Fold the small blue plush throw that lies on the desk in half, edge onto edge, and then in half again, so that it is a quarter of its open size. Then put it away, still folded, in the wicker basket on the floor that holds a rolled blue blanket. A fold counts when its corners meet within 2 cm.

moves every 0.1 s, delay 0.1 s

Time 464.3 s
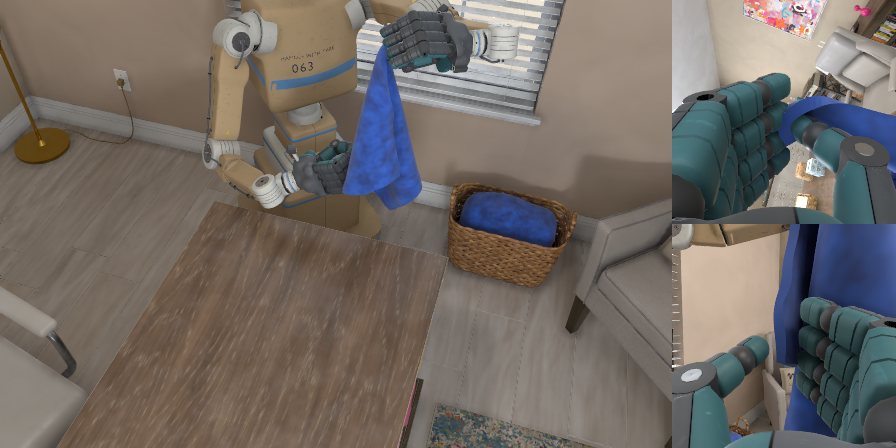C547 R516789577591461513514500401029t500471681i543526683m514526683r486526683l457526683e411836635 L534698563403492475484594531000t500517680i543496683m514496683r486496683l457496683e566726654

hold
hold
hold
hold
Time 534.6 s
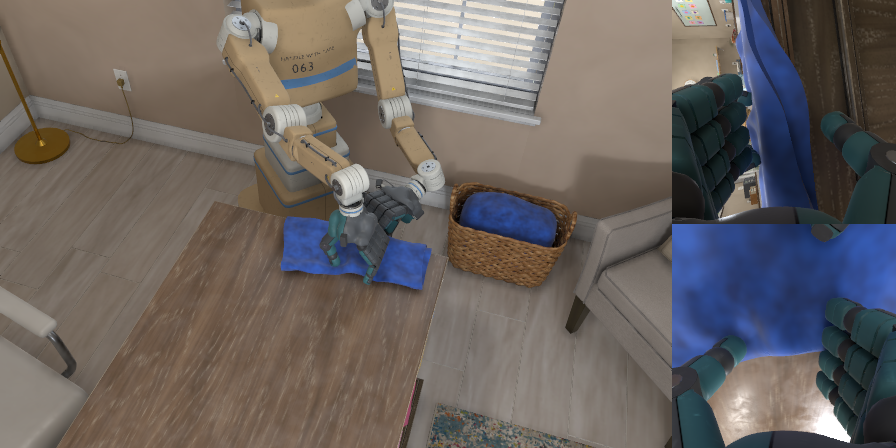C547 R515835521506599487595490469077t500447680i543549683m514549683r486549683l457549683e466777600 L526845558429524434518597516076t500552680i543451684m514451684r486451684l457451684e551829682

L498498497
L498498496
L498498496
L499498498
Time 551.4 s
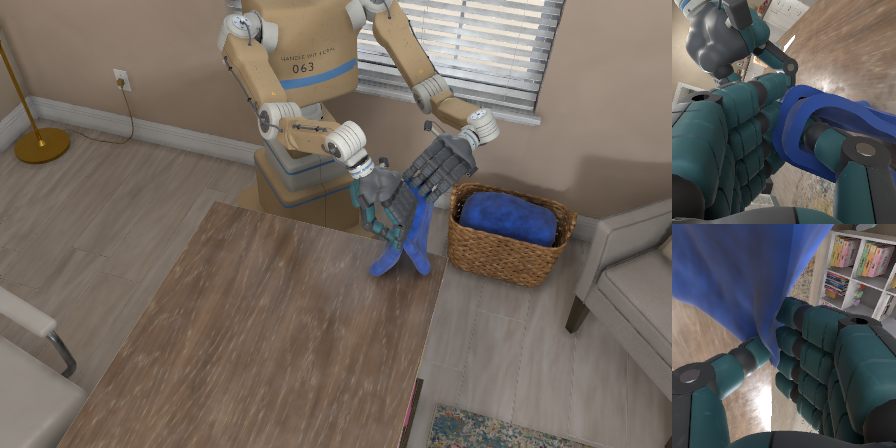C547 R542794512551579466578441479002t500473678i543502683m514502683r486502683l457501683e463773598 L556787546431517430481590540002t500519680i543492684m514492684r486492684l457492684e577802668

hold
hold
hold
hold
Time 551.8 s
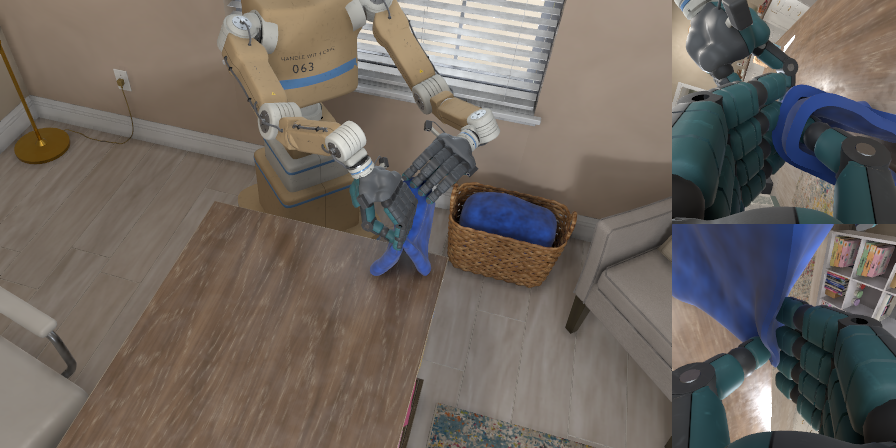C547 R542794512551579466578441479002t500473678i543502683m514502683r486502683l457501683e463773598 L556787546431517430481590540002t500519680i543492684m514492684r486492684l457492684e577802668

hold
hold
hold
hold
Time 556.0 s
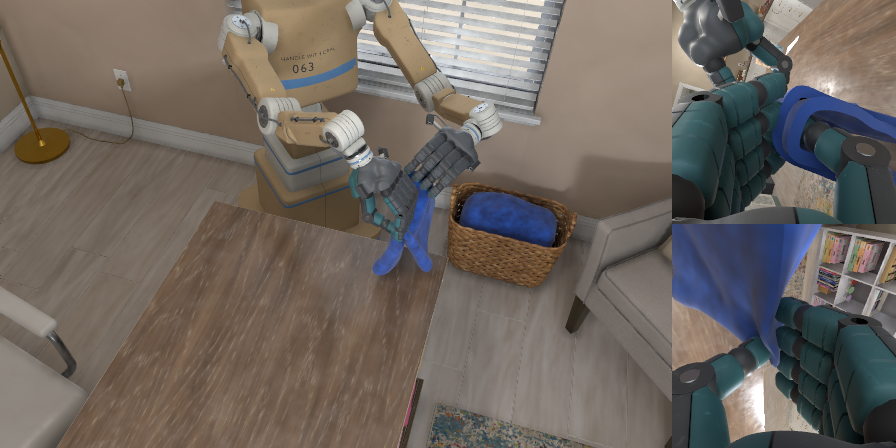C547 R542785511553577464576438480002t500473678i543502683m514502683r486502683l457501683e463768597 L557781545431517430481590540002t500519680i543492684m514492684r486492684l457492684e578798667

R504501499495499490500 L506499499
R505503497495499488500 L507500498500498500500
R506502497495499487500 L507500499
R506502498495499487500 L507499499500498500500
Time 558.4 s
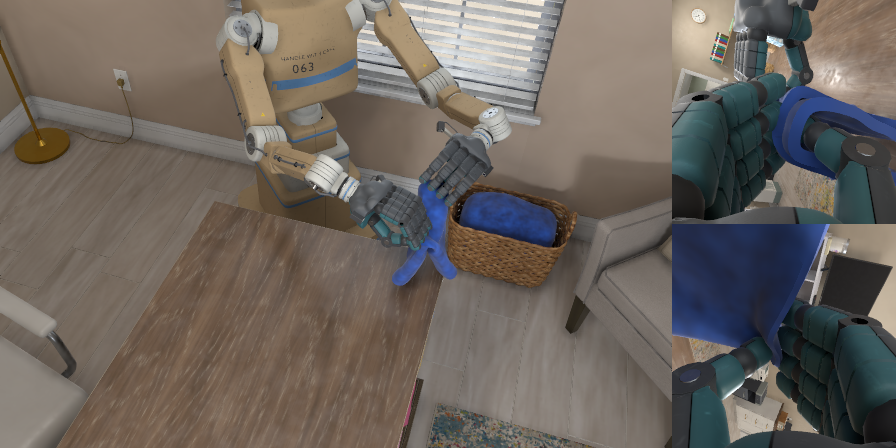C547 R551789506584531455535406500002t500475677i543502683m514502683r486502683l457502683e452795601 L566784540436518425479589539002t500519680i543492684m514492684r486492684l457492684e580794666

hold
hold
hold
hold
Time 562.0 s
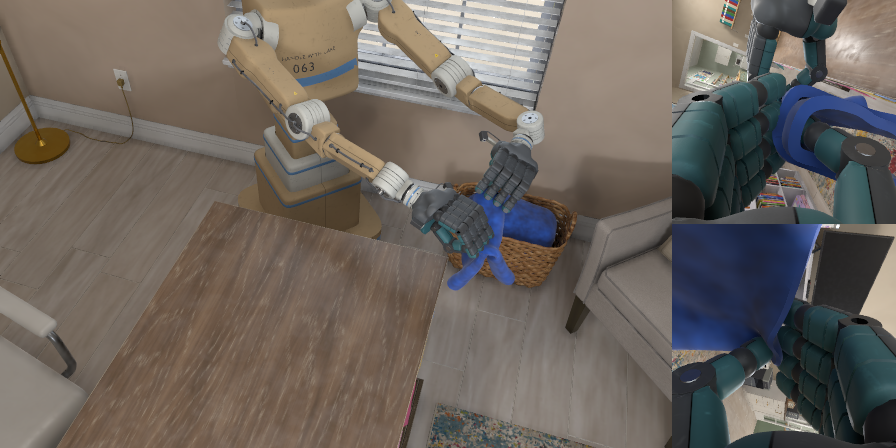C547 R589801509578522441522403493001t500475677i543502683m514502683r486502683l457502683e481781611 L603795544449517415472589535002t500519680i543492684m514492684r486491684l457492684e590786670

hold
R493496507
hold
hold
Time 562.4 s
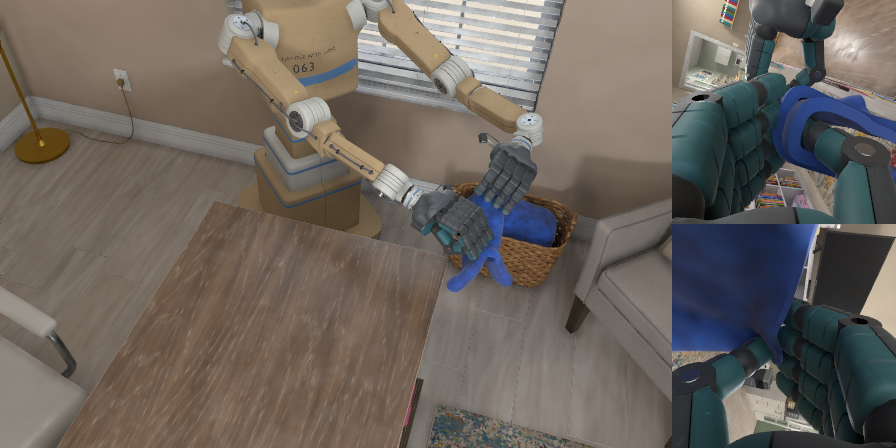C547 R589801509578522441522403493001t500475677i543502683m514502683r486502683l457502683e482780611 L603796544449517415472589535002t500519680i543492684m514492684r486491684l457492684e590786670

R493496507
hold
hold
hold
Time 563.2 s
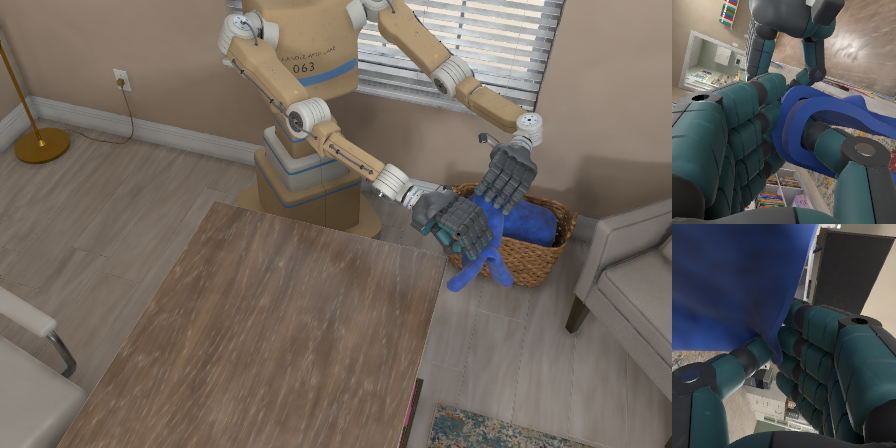C547 R589801509578522441522403493001t500475677i543502683m514502683r486502683l457502683e481780611 L603796544449517415472589535002t500519680i543492684m514492684r486491684l457492684e590786670

hold
hold
hold
hold
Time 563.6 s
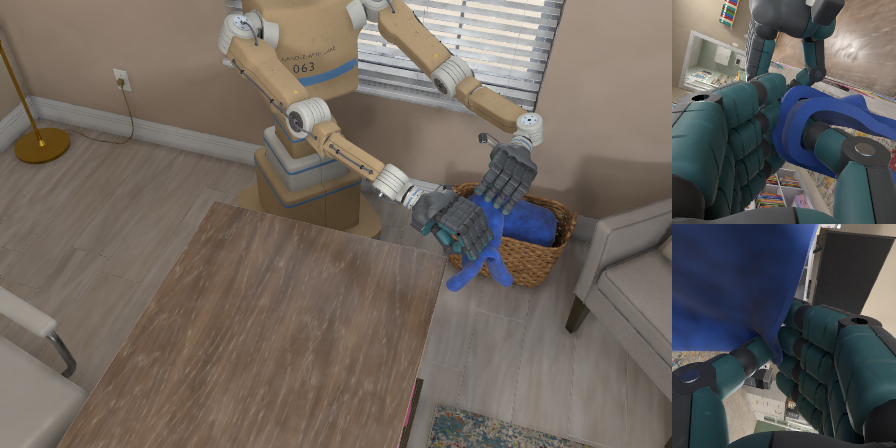C547 R589801509578522441522403493001t500475677i543502683m514502683r486502683l457502683e481780611 L603796544449517415472589535002t500519680i543492684m514492684r486491684l457492684e590786670

hold
hold
hold
R493496507
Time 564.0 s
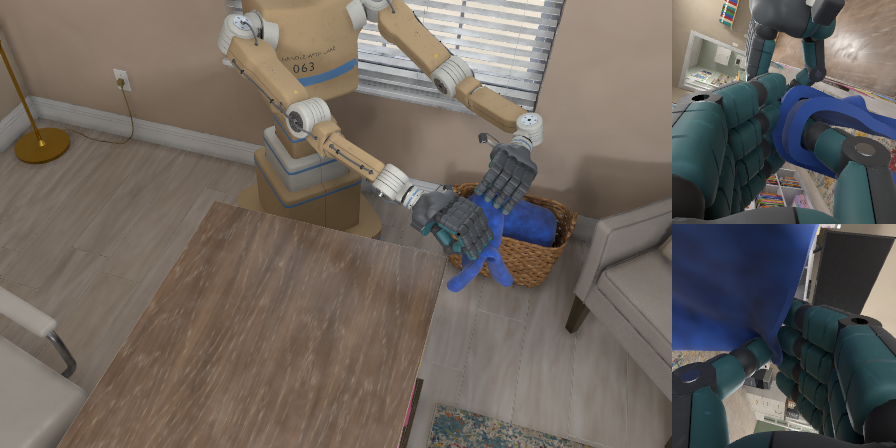C547 R589801509578522441522403493001t500475677i543502683m514502683r486502683l457502683e481780611 L603796544449517415472589535002t500519680i543492684m514492684r486491684l457492684e590786670

hold
hold
hold
hold
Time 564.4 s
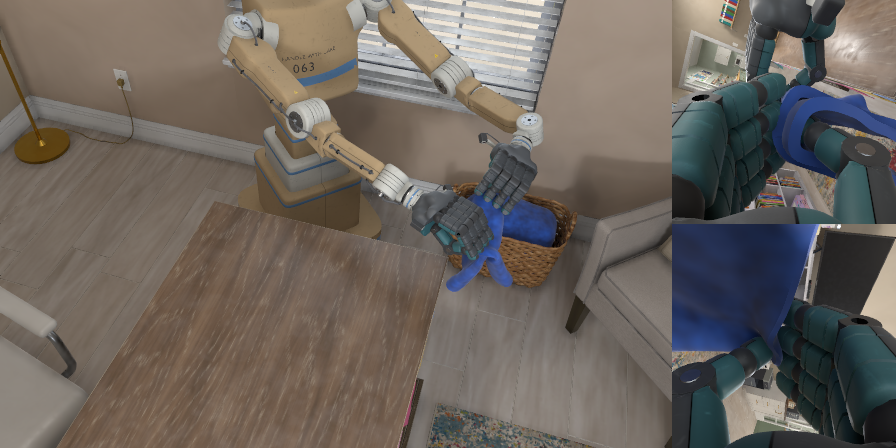C547 R589801509578522441522403493001t500475677i543502683m514502683r486502683l457502683e481781611 L603796544449517415472589535002t500519680i543492684m514492684r486491684l457492684e590786670

hold
hold
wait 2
R488496508500500501500 L490496505
R482496507 L484496504500501500500
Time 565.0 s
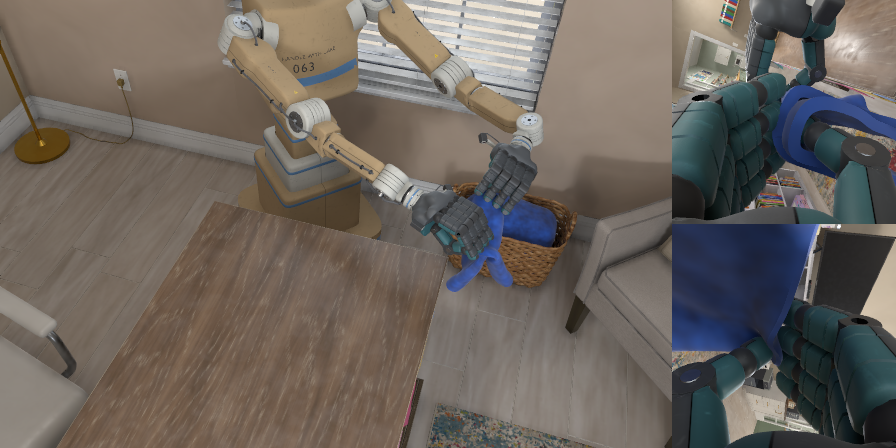C547 R589801509578522441522403493001t500475677i543502683m514502683r486502683l457502683e480783611 L603796544449517415472589535002t500519680i543492684m514492684r486492684l457492684e590788671

R477497506501499501500 L480497504
R475496504501498501500 L478496503500502500500
R475497504501497501500 L477497503500503500500
R475498504500497501500 L476497503500503500500
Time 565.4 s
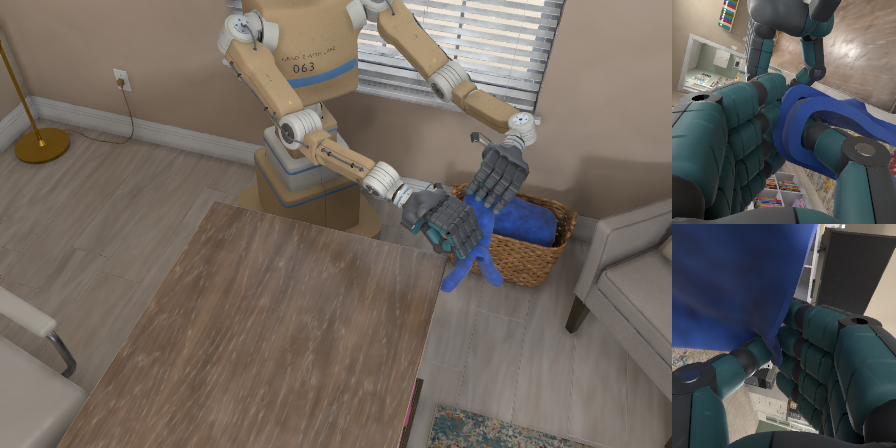C547 R580801510578525443525403492001t500475677i543502683m514502683r486502683l457502683e473794611 L595796544447517417473589535002t500519680i543492684m514492684r486492684l457492684e588793672

R475498503500497501500 L475498503500503500500
R475498503501497501500 L475498503500503500500
R475497502501497501500 L476497503500503500500
R476498502501497501500 L476497503500503500500
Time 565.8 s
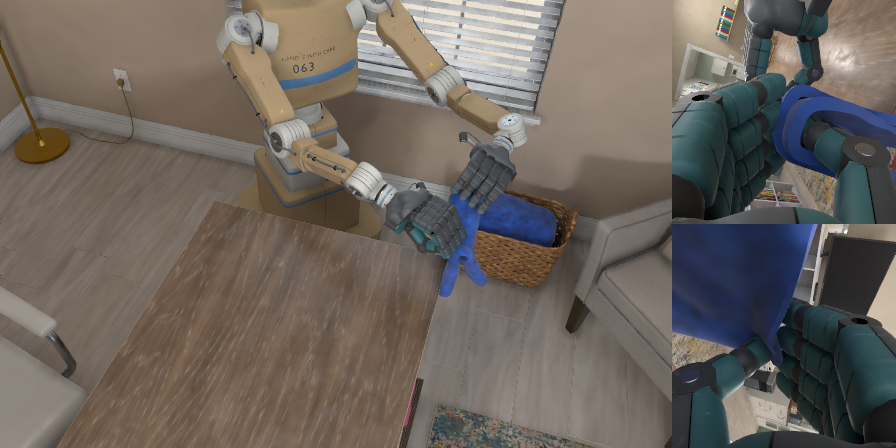C547 R570801510580527446527404492001t500475677i543502683m514502683r486502683l457502683e465800609 L585796545444517419474589536002t500519680i543492684m514492684r486492684l457492684e585799673

R476498502501496501500 L476498502500504499500t500476489i500510495m500510495r500510495l500510495
R476498502501496502500 L476498502499504499500t500474488i500511495m500511495r500511495l500511495
R475498502501496502500 L476497502499504499500
R476497503501496502500 L477498503499504499500
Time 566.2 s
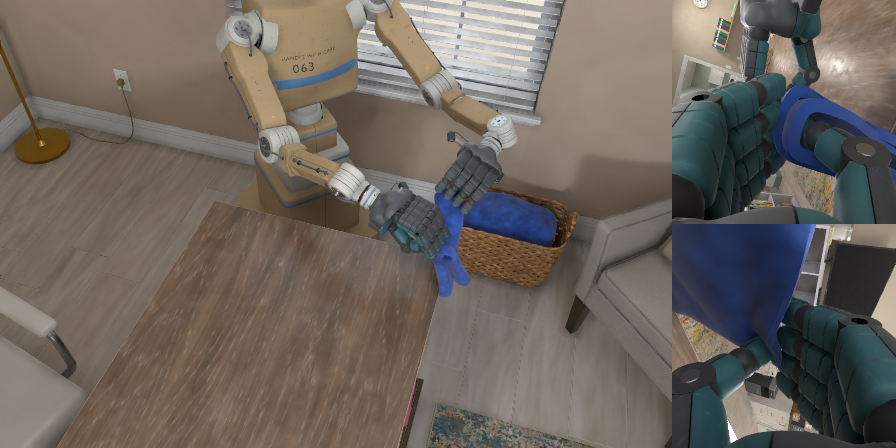C547 R561801510582530450530405492001t500475677i543502683m514502683r486502683l457502683e457803608 L575796545440517422477590537002t500519680i543492684m514492684r486491684l457492684e582802672

R476498502501496502500 L476497503499504499500
R476497502500496501500 L477498502500504499500t500479491i500509496m500509496r500509496l500509496
R476498503501496501500 L477498502499504499500t500483494i500507497m500507497r500507497l500507497
R476499503501495502500 L476499503498505498500t500481492i500508496m500508496r500508496l500508496
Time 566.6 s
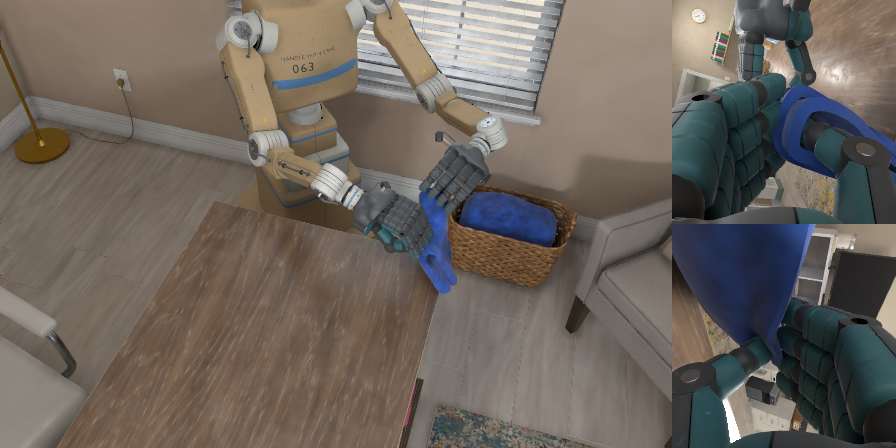C547 R551801511584532455532406492001t500475677i543502683m514502683r486502683l457502683e449805606 L566795545436517425481591537002t500519680i543492684m514491684r486491684l457492684e578804671

R477500503501495502500 L477501504498504497500t500486495i500506497m500506497r500506497l500506497
R478502504502496501500 L478501504497504496500
R479502505502497501500 L479502505496504495500t500487495
R480502505502497501500 L481503505496503494500t500486494m500507497r500507497
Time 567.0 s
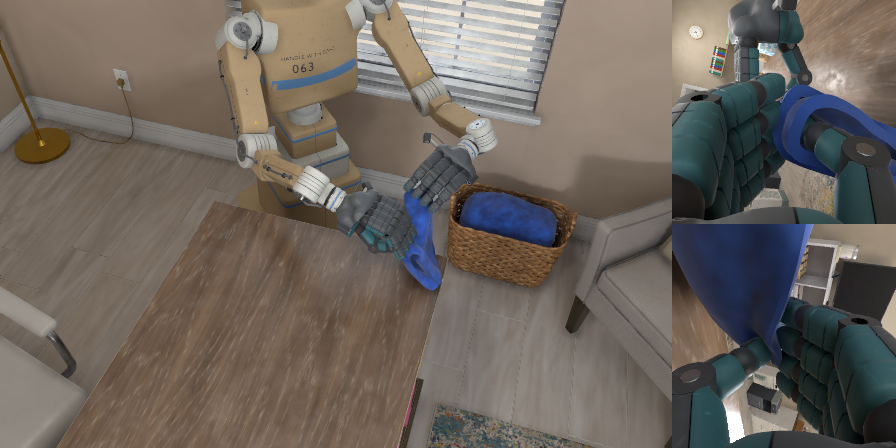C547 R541802512585535461534406492001t500475677i543502683m514502683r486502683l457502683e441806604 L556797546432518429488593534002t500519680i543491684m514491684r486491684l457491684e574807671

R483503505502497501500 L482503505496503494500t500487495
R485503504 L485503505497503495500
R487503504501498500500 L487502505497502495500
R487503504501498500500 L488503505497502495500
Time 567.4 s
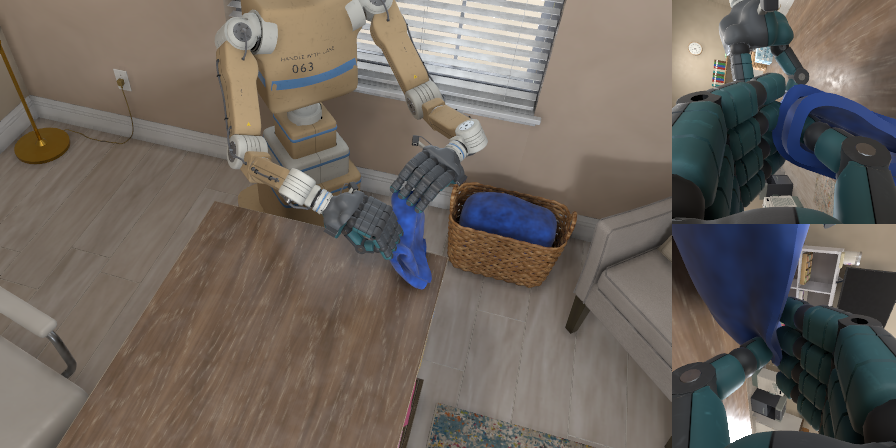C547 R534804513586536464535407491001t500475677i543502683m514502683r486502683l457502683e436807604 L549799548431520430497595530002t500519680i543491684m514491684r486491684l457491684e571810671

R488502504501498500500 L488502505496502496500
R489502504501498501500 L488502504496502496500
R492501503 L492501504498502497500
L497499503
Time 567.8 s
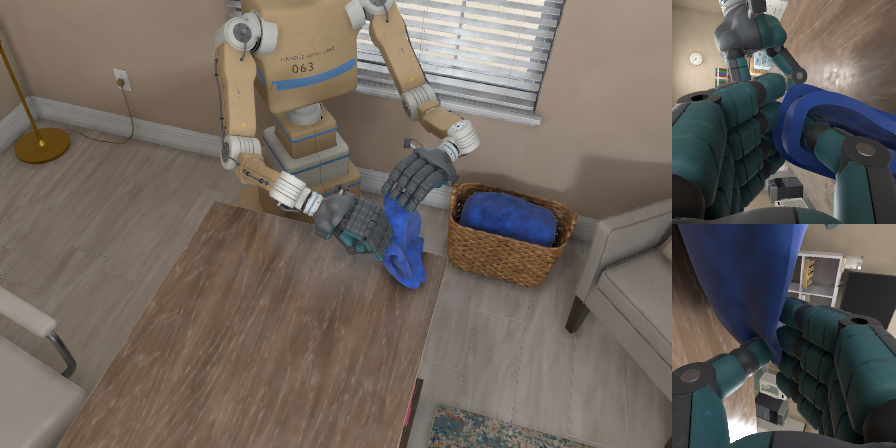C547 R529806514587537467536407490001t500475677i543502683m514502683r486502683l457502683e432808604 L543801549431520431504597524002t500519680i543491684m514491684r486491684l457491684e568813671

hold
L501498502
hold
hold
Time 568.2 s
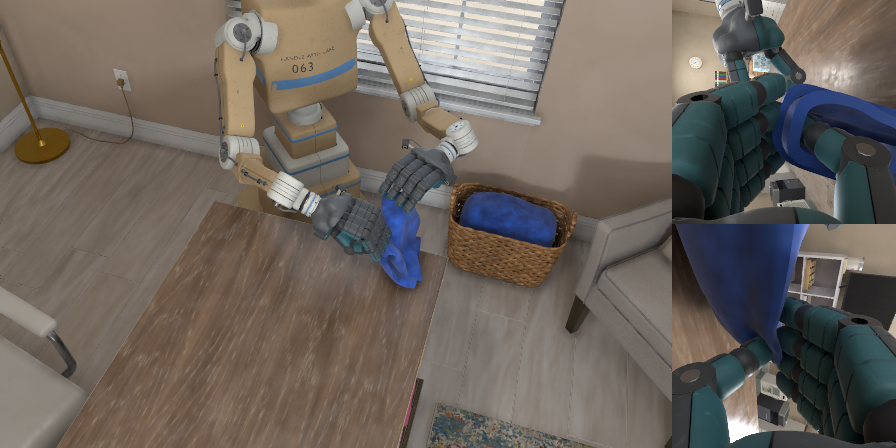C547 R528807514587537467536407490001t500475677i543502683m514502683r486502683l457502683e432808604 L543801549430521431505597525002t500519680i543491684m514491684r486491684l457491684e568813671

hold
hold
R499494497 L499493498501497500500
R497490493 L498489494503494501500
R496488491 L496487492505494502500t500486494
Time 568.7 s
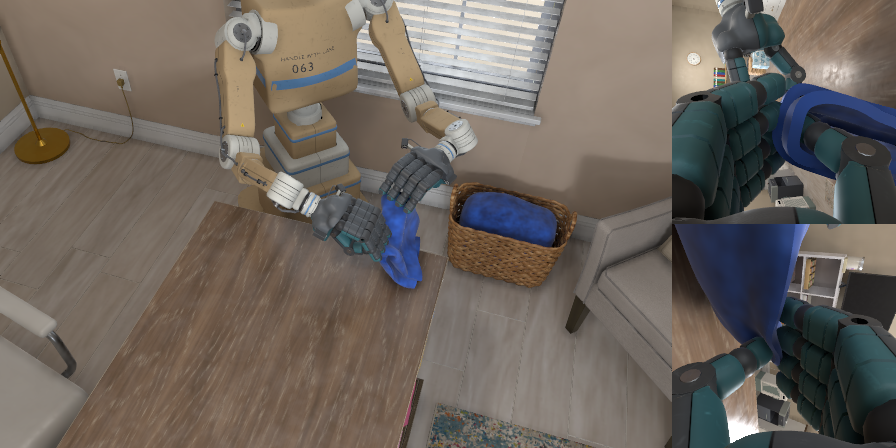C547 R528805512587537468536407490001t500475677i543502683m514502683r486502683l457502683e432806603 L543799547433522429503596527002t500519680i543491684m514491684r486491684l457491684e567812671

R495490490 L496489492506494501500t500483494i500508497m500508497r500508497l500508497
R496490490500500500500 L496489492505493501500t500481492i500509496m500509496r500509496l500509496
R496491490 L497491492505493501500t500478491i500510496m500510496r500510496l500510496
R497493491 L497492492506494501500t500476489i500511495m500511495r500511495l500511495
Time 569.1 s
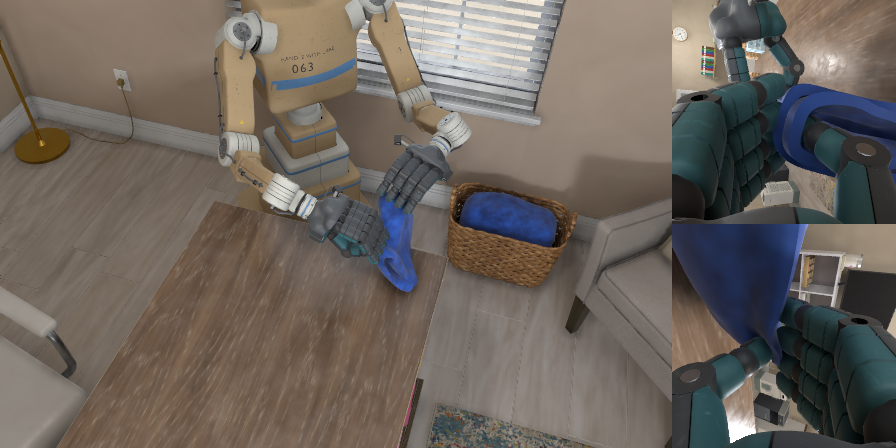C547 R526802507587537468536407490001t500475677i543502683m514502683r486502683l457502683e433800600 L541796543440527425498593535002t500519680i543491684m514491684r486491684l457491684e564810667

R497495492 L498493493505495501500t500474488i500512495m500512495r500512495l500512495
R497497496 L499496497503496500500
hold
L501497503500500500500
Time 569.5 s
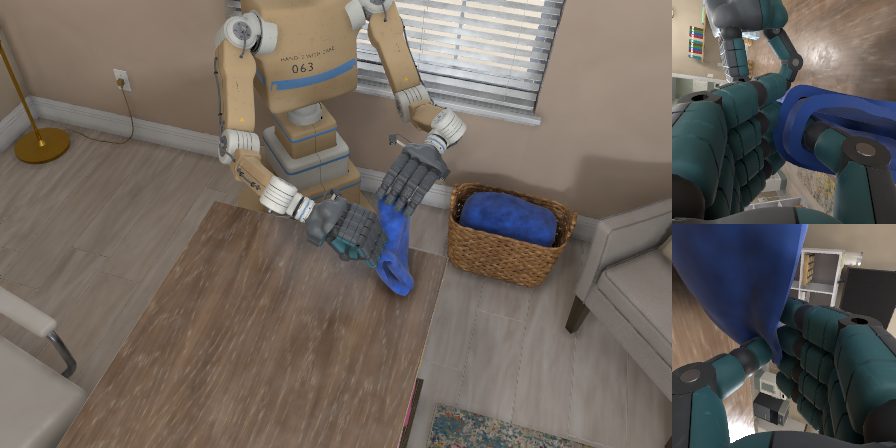C547 R525801504587537468536407490001t500475677i543502683m514502683r486502683l457502683e433798598 L540794540444531423495591540002t500519680i543492684m514492684r486492684l457492684e563809665

R500497502 L501498504
hold
hold
hold
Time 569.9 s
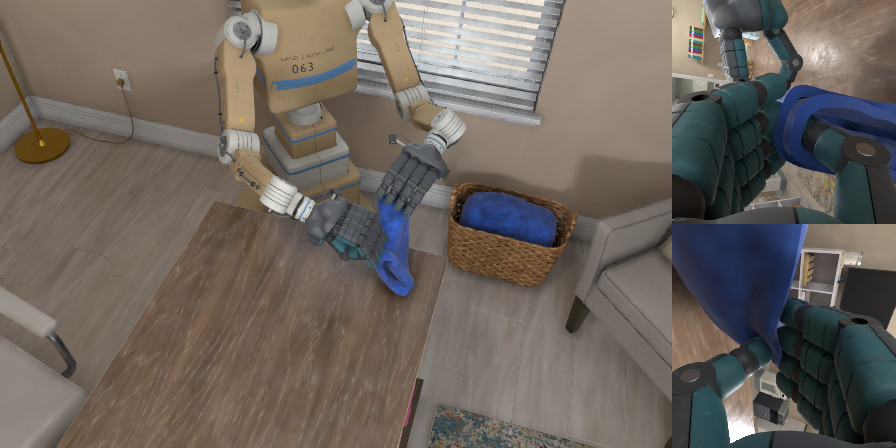C547 R525801504587537468536407490001t500475677i543502683m514502683r486502683l457502683e433798599 L540794540444531423496591540002t500519680i543492684m514492684r486492684l457492684e563809665

hold
hold
hold
hold
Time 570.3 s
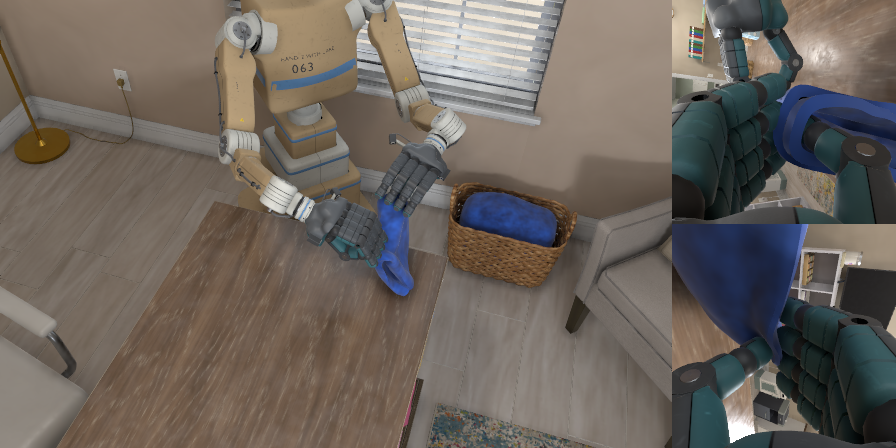C547 R525801504587537468536407490001t500475677i543502683m514502683r486502683l457502683e433798599 L540794540444531423496592540002t500519680i543492684m514492684r486492684l457492684e563809665

hold
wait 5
R499498501 L501497501500503500500
R499497500499502500500 L501496500499505501500
R499497499 L501494500499506501500
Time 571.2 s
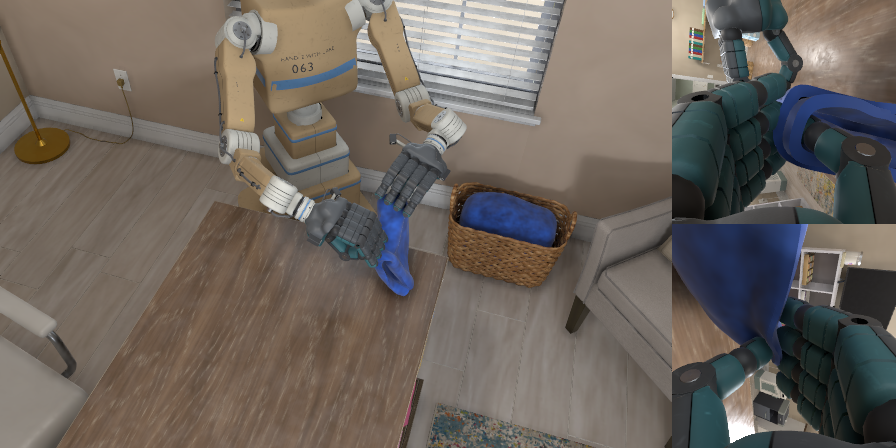C547 R525801504587537467536407490001t500475677i543502683m514502683r486502683l457502683e433798599 L540794540441530425497592540002t500519680i543492684m514492684r486492684l457492684e564806664

R499498499500502500500 L501495501499507501500
R499497499500503500500 L501494500499507501500
L501495500499507501500
R499498500499502500500 L500494501498507501500
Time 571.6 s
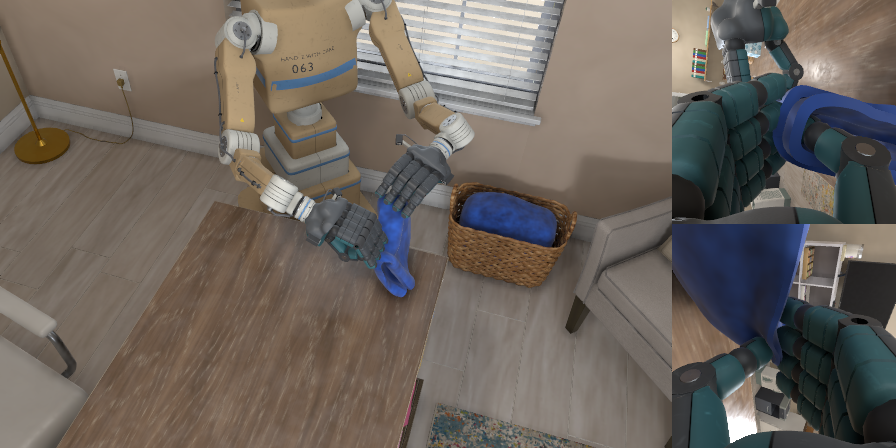C547 R525801503586537464535407488001t500475677i543502683m514502683r486502683l457502683e433799599 L540793538434528431499592539002t500519680i543492684m514492684r486492684l457492684e566800661

R499498499499503500500 L501494501498506502500
R499498499500503501500 L501494501499506501500
R499498499500503501500 L500493502499507501500
R498498499 L499493502499507501500
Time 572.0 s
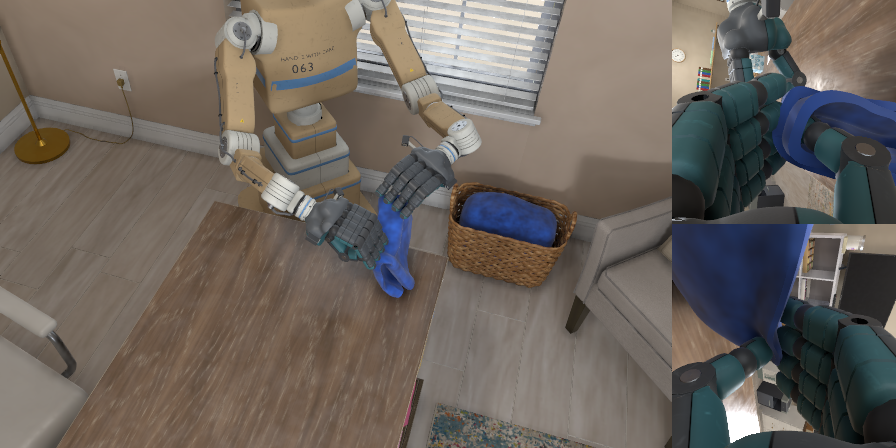C547 R525800502584538461535407487001t500475677i543502683m514502683r486502683l457502683e433799599 L540792537427526437501593537002t500519680i543492684m514492684r486492684l457492684e567792657

R498499499499502500500 L500494503499506501500
L501494504499504501500
hold
hold
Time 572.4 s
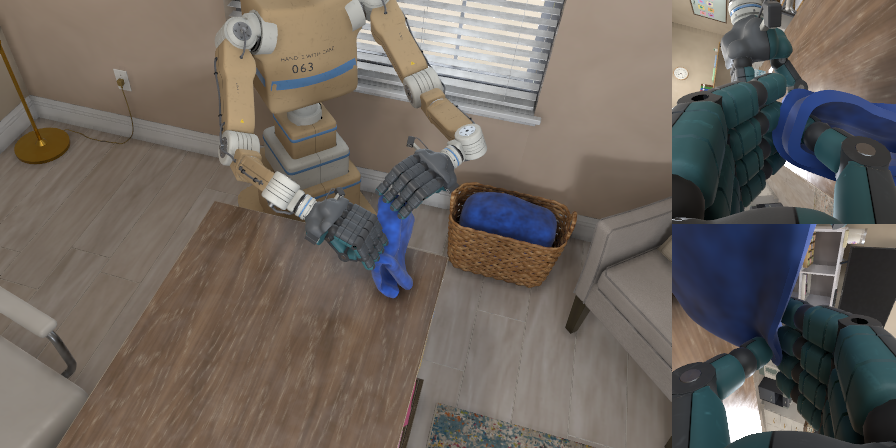C547 R524800501584537459535407486001t500475677i543502683m514502683r486502683l457502683e433800599 L539790536422524442502593536001t500519680i543492684m514492684r486492684l457492684e567785655

hold
hold
hold
hold
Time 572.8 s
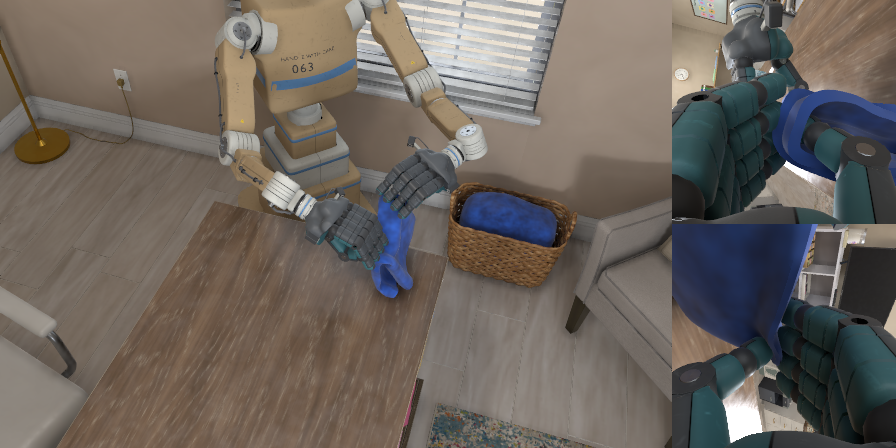C547 R524800501584537459535407486001t500475677i543502683m514502683r486502683l457502683e433800599 L539790536422524442502593536001t500519680i543492684m514492684r486492684l457492684e567785655

hold
R493504503 L494503509496502497500
R487509505 L487509511493504494500
R484513506 L483514512491506494500
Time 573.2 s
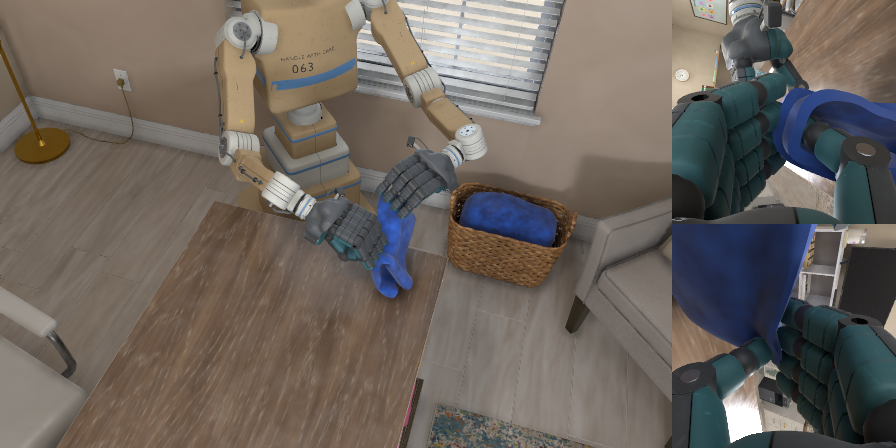C547 R523801502583537459535407486001t500475677i543502683m514502683r486502683l457502683e430802600 L538792537422524442505594533001t500519680i543492684m514492684r486492684l457492684e566789656

R484513506 L483514511490506493500
R484513506 L484515512489506493500
R485512506500500501500 L484514512489506493500
R485513506 L484515511489506492500l500511495
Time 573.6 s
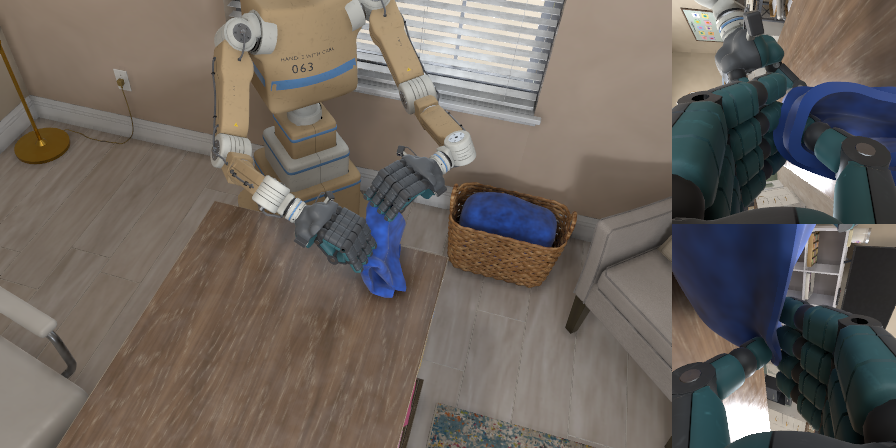C547 R516807505583537459535407486001t500475677i543502683m514502683r486502683l457502683e424806603 L530799540420524445517597517001t500519680i543492684m514492684r486492684l457492684e563796658

R485513506 L484515511489507492500
R486513506500500501500 L485515511489507493500
R487513506 L485514511488506493500
R487512506500500501500 L486514511488506493500
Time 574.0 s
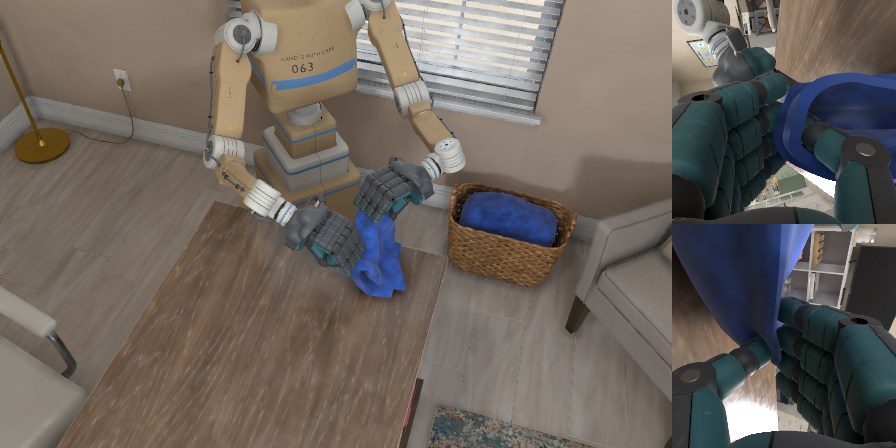C547 R510813507583539460536408486001t500475677i543502683m514502683r486502683l457502683e419810606 L524806543418524448529596499001t500519680i543492684m514492684r486492684l457492684e559802659

R487512506500500501500 L486514510489506493500
R488513505500500502500 L487513510489506492500
R488513505501500502500 L488514510488506492500
R489512505501499502500 L488513510488507493500
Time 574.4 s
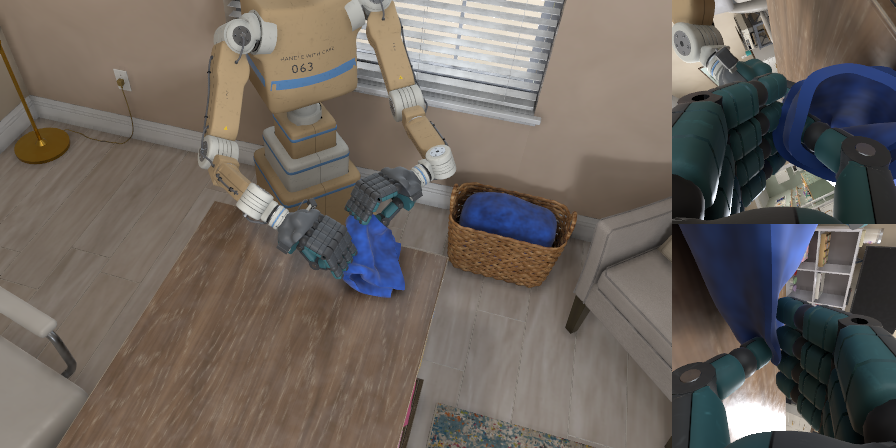C547 R505819509582540460538409485001t500475677i543502683m514502683r486502683l457502683e414813608 L518813546417524450539590480001t500519680i543492684m514492684r486492684l457492684e556806661

R489512505500499502500 L488513510489506494500
R490511505500500502500 L489512509489506494500
R491509504501500502500 L491509509491505495500
R494505502 L495504507495503497500
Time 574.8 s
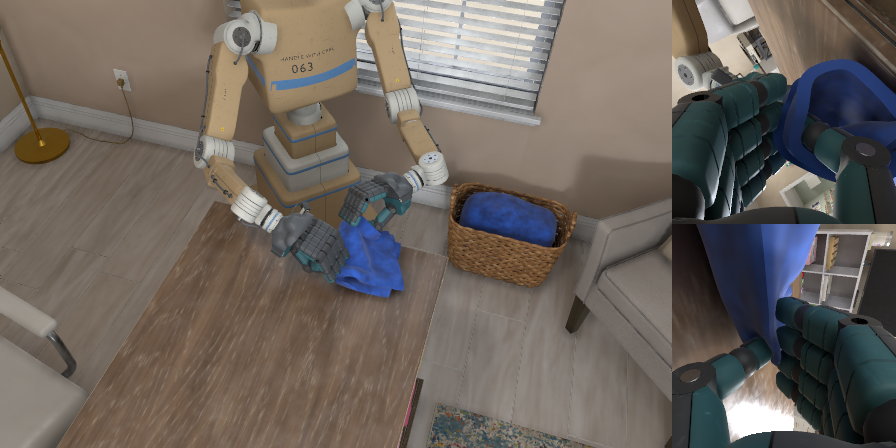C547 R500825511582543461540410484001t500475677i543502683m514502683r486502683l457502683e411814610 L513819548415524453544581462001t500519680i543492684m514492684r486492684l457492684e553808662

hold
R499499501499500501500
hold
hold
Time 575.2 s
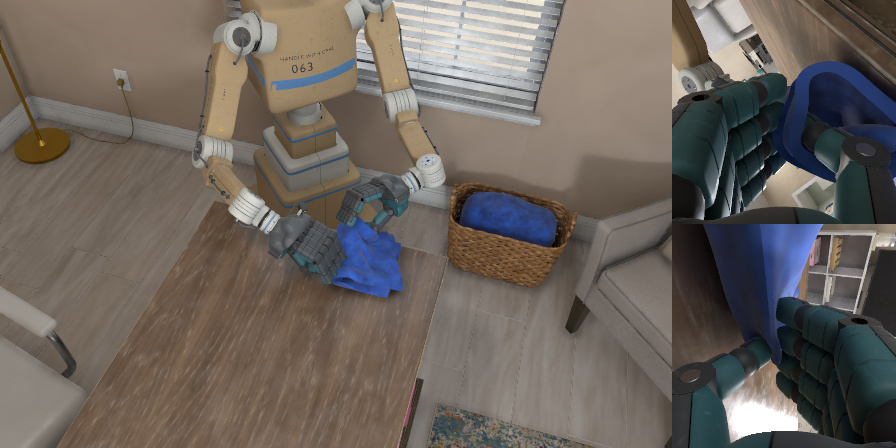C547 R499826511581544462541410484001t500475677i543502683m514502683r486502683l457502683e411814610 L512820548415524453545580460001t500519680i543492684m514492684r486492684l457492684e553809662

R497503501501500503500 L500500505503500502500
R494507502502500505500 L500502505507499504500
R493508502502501506500 L500503505508499505500
R493508502502501506500 L500503505508499505500
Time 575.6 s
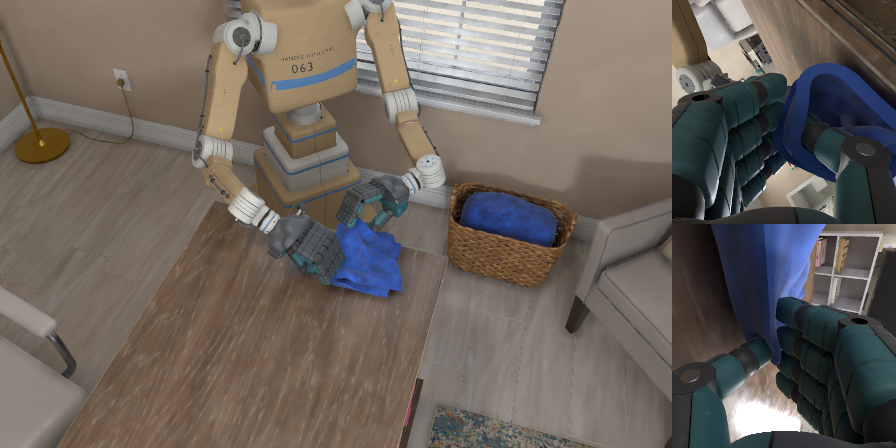C547 R498828512580548463545412482001t500475677i543502683m514502683r486502683l457502683e410814610 L511822548415524454542584466001t500519680i543492684m514492684r486492684l457492684e553808661

R493508502502500506500 L500502505508499505500
R493507502502500506500 L500501505508499504500
R495504501 L501500505
R498501500 L501498506501500501500
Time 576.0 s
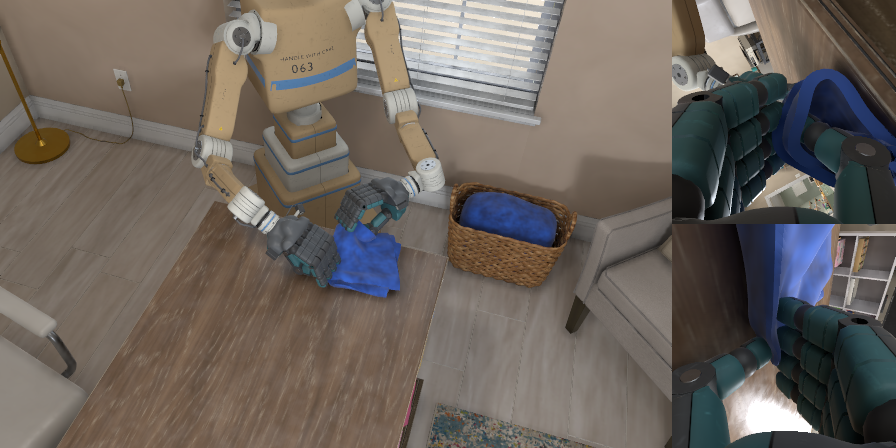C547 R495832513576555465551417479001t500475677i543502683m514502683r486502683l457502683e411813610 L511824548414525455538590477001t500519680i543492684m514492684r486492684l457492684e553808661

hold
L502497505
hold
hold
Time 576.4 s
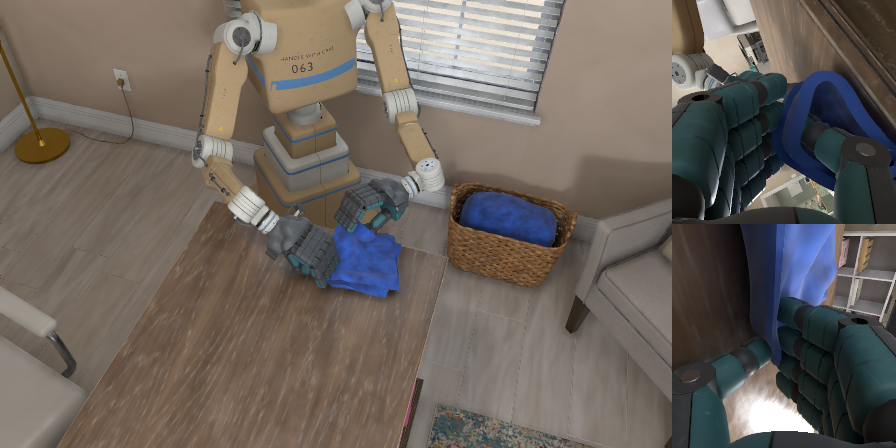C547 R495832513576555465551417479001t500475677i543502683m514502683r486502683l457502683e411813610 L511824549414524455538590477001t500519680i543492684m514492684r486492684l457492684e553808661

Li500510495m500510495r500510495
Lt500481492i500505497m500505497r500505497l500505497
Lt500494497i500495499m500495499r500495499l500495499
Lt500503500i500488500m500488500r500488500l500488500
Lt500505500i500489500m500488500r500488500l500489500
Lt500506500m500490500r500490500
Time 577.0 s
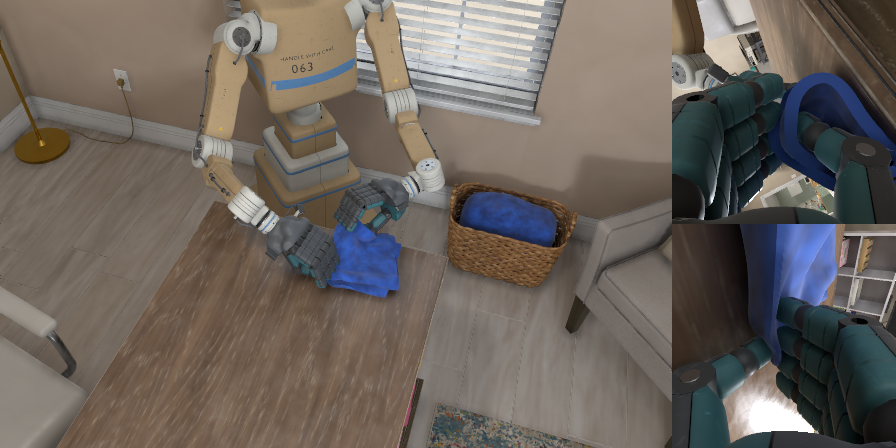C547 R495832513575556465551417479001t500475677i543502683m514502683r486502683l457502683e411813610 L511824549414524455537590477009t500519680i543485683m514485683r486485683l457485683e553808661

Lt500505500m500496500r500496500
Lt500503500m500499500r500499500
Lt500501500
hold
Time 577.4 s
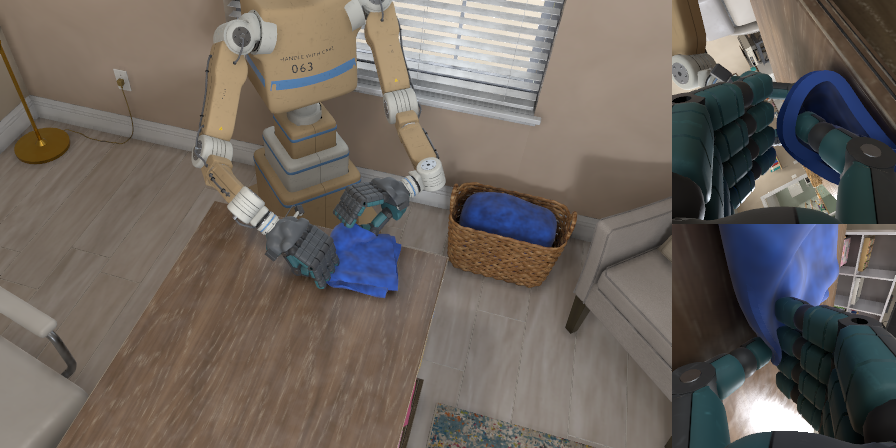C547 R495832513575556465551417479001t500475677i543502683m514502683r486502683l457502683e411813610 L511824549414524455537590477019t500524680i543479684m514479684r486479684l457479684e553808661

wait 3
L500498503
hold
Lt500499500
hold
hold
L502499508501500501500
L504500514502499501500t500500501
L505501516502499501500
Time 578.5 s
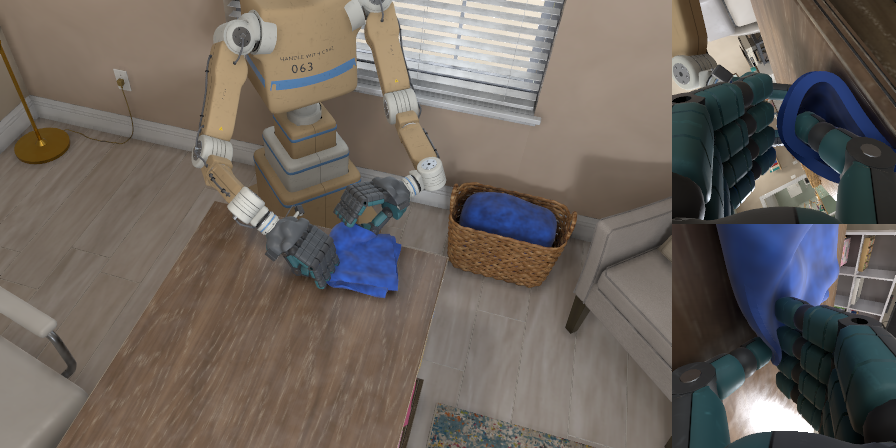C547 R495832512575556465551417479001t500475677i543502683m514502683r486502683l457502683e411813610 L513824552414524455537590479019t500524680i543479684m514479684r486479684l457479684e553811664

L504500515502500501500
L505501514502500501500t500500499
L505501514502500502500
L504501514
